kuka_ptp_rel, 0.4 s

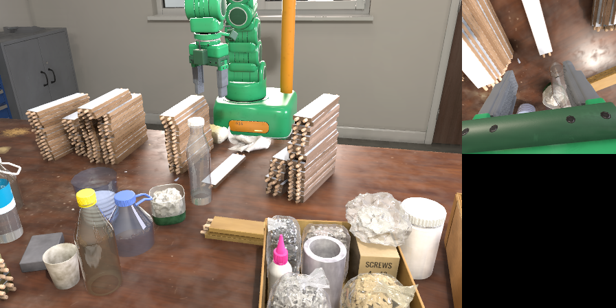R joints -1 5 -2 25 5 22 19, 568 32 266, -1 0 -100, 31 95 0, 66. Camera 1560 370 569, -87 -25 -43, -26 96 -3

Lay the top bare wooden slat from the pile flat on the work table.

PTP_REL {A1 -0.30, A2 2.85, A3 -4.13, A4 -2.56, A5 7.68, A6 0.60, A7 17.64}
